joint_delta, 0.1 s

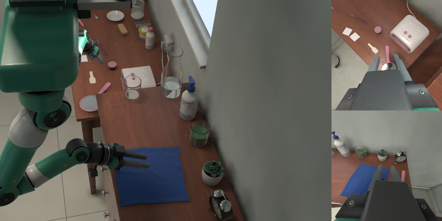R joints -24 -40 142 -19 -45 22, 268 -140 1217, 86 13 -50, 15 -99 0, 25. L joints 79 15 64 14 -55 -30, 128 625 1001, 27 38 -88, 82 -58 0, 42. Torso joints 579. Base. Camera 141 -1002 2420, 14 66 -74, 99 -14 7

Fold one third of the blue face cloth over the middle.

R500499487496513506500 L500504480503515495500 T517 B500500500
